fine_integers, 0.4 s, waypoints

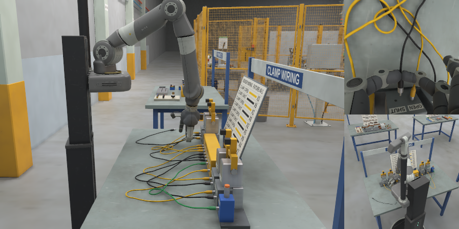R 456 -73 908, -3 27 -96, 15 95 26, 0, tips 0 -13 158, 30 95 176, 0 8 160, -30 95 176. Base. Camera 60 -1640 1409, 19 96 -22, 98 -19 0
45594,-7309,90833,-2189,-30609,-4125,0,0,-1284,15773,3034,9453,17624,0,835,16033,-3034,9505,17560,0,0,0

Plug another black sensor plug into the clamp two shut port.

46366,-7569,90166,-2192,-30724,-4084,13,0,-799,15487,3034,9462,17617,0,95,15596,-3034,9514,17552,-2,1,1
